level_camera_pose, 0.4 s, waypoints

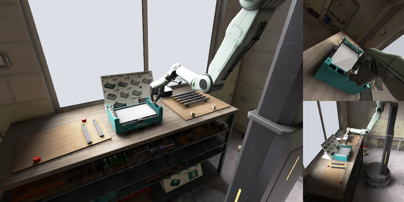R 17 498 1030, -22 98 -1, -92 -21 -32, 0, tips 19 45 148, 22 68 149, 8 54 76, -13 52 67. Base. Camera 633, 0 44 90, 100 1 0
R504625508478598499408479468000t500500500i500500500m500500500r500500500 B500500500

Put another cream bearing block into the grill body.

R504626508479598499408479468000t501506498i501494498 B500500501
